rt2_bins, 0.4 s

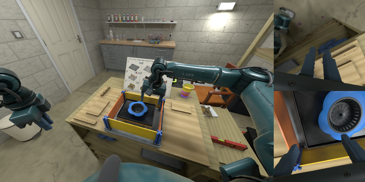R 462 -178 166, 9 6 -99, 43 90 9, 84. L 396 285 194, 0 0 -100, 96 26 0, 16. Base. Head -13 38. Camera 113 -19 530, 77 -18 -62, -22 -97 0

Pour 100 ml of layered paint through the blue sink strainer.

0 142 68 128 161 106 35 11 107 145 132 128 128 128 218 128 128 128 128 128
